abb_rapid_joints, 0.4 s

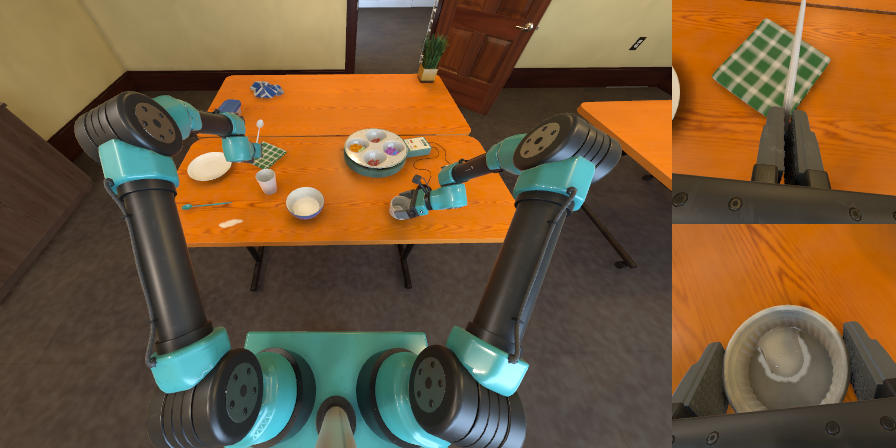R joints 18 51 93 56 45 44, 621 -259 42, 28 77 -58, 94 -34 0, 89. L joints 8 49 77 73 -7 81, 826 336 151, 80 3 -60, -3 -100 -9, 6. Camera 42 0 750, 57 0 -82, 0 -100 0
T_ROB_R: MoveAbsJ [18.3,50.6,93.4,56.2,44.7,43.9], vmax, fine, tool0;
T_ROB_R: g_MoveTo 89.2;
T_ROB_L: MoveAbsJ [8.2,49.1,76.7,73.2,-6.9,80.6], vmax, fine, tool0;
T_ROB_L: g_MoveTo 5.8;

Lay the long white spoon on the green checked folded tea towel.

T_ROB_R: MoveAbsJ [18.8,50.7,93.1,55.8,45.1,43.9], vmax, fine, tool0;
T_ROB_R: g_MoveTo 79.5;
T_ROB_L: MoveAbsJ [10.7,51.7,71.3,110.7,-12.6,46.2], vmax, fine, tool0;
T_ROB_L: g_MoveTo 0.0;
